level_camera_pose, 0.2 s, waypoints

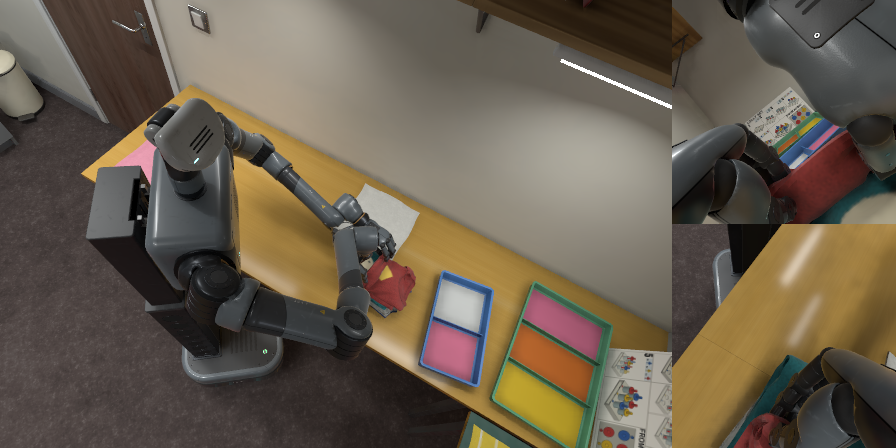R 223 1185 478, 51 77 -38, -62 64 46, 3, tips 15 37 123, 24 56 125, 6 57 125, -13 50 120. L 301 1185 570, 42 85 -31, -68 53 51, 5, tips 16 -41 121, 25 -62 125, 6 -63 126, -13 -53 121. Base. Camera 2115, 10 86 50, 99 -11 0
R556796370551577462438564546003t500500500i500500500m500500500r500500500 L575796392542585469432553551005t500500500i500500500m500500500r500500500 B500500500

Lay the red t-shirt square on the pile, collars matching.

R554797371551577462438563546000t502504498i500500499m500501499r499510501 L573797394543585469432553551000t503487495i499515495m500510496r500499500
